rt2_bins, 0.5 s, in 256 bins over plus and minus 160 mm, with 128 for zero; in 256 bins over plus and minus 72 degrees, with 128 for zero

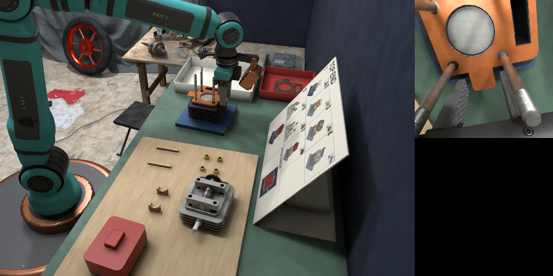R 691 33 873, 0 0 -100, 41 91 0, 41. Camera 543 -861 1442, 8 77 -63, 100 -10 0

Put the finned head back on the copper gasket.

0 129 123 146 128 128 130 157
